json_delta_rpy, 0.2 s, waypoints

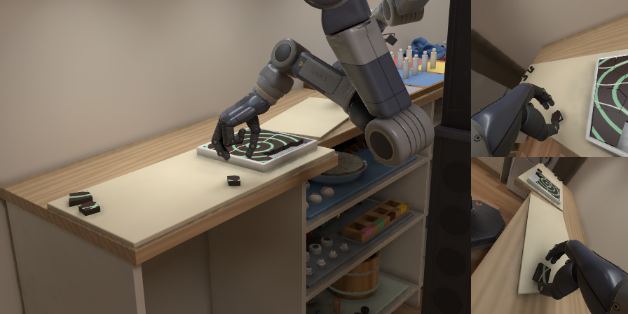R 485 -503 44, 1 1 -100, 24 97 1, 48, tips 15 16 125, 23 78 126, 6 78 125, -10 40 66, -21 39 59. L 334 181 78, 2 1 -100, -71 -71 -2, 33, tips 15 -23 124, 24 -71 125, 7 -71 125, -10 -40 66, -21 -39 60. Base. Camera -543 1140 532, 64 -69 -34, -74 -67 -4

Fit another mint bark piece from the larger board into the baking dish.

{"right": {"position": {"x": -0.7, "y": -0.4, "z": 0.1}, "thumb": {"thumb_x": -0.2, "thumb_y": -0.2, "thumb_z": 0.0}, "index": {"index_x": 0.0, "index_y": -0.2, "index_z": 0.0}, "middle": {"middle_x": 0.0, "middle_y": -0.1, "middle_z": 0.0}, "ring": {"ring_x": -0.1, "ring_y": 0.0, "ring_z": 0.1}, "little": {"little_x": 0.2, "little_y": 0.0, "little_z": 0.0}}, "left": {"position": {"x": -3.6, "y": 17.9, "z": -18.6}, "rotation": {"roll": 0.3, "pitch": 0.1, "yaw": 2.7}, "thumb": {"thumb_x": 0.1, "thumb_y": 0.8, "thumb_z": 0.1}, "index": {"index_x": 0.0, "index_y": 0.1, "index_z": 0.0}, "middle": {"middle_x": 0.0, "middle_y": -0.6, "middle_z": 0.0}, "little": {"little_x": -0.5, "little_y": -0.8, "little_z": -0.3}}, "base": {"forward": -0.2, "left": 0.0, "turn_left": 0.0}}
